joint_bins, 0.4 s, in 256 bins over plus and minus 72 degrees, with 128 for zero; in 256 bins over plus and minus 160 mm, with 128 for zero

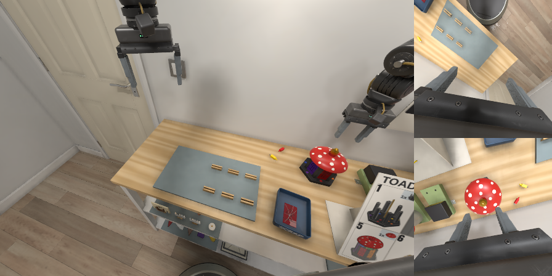R joints 131 61 -136 83 -84 19 134, 476 -584 235, 0 0 -100, 49 87 0, 55. L joints 138 -5 -125 63 -85 60 144, 549 71 452, 0 0 -100, 0 100 0, 110. Torso joints 731. Base. Camera 131 -11 630, 71 -9 -70, -13 -99 0

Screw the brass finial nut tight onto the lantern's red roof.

129 127 127 128 128 129 128 128 128 128 129 129 128 127 129 255 129 128 128 128
